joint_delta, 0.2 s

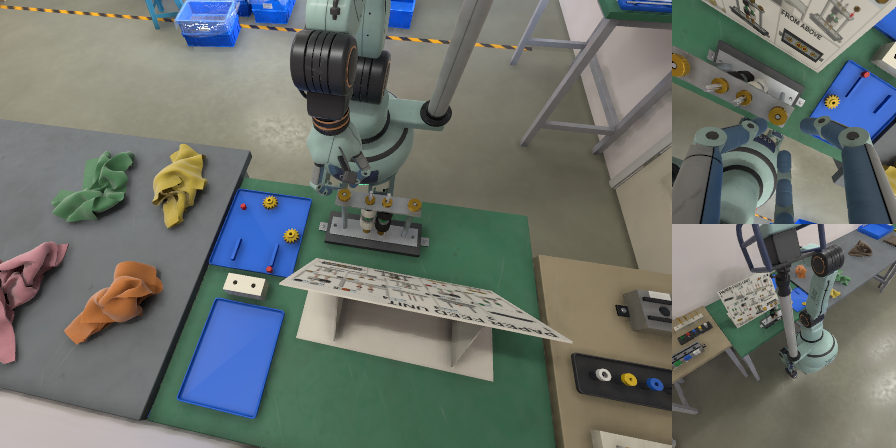R joints 4 -20 131 4 58 86, 255 -7 974, 0 5 -100, -4 -100 -5, 43, tips 0 -30 147, 26 14 146, -25 15 147. Torso joints 155. Base. Camera 626 71 1484, -47 -11 -88, -18 98 -3

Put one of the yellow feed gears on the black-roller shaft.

R565501509511497300503t500499500i501501500m498501500 B500500500
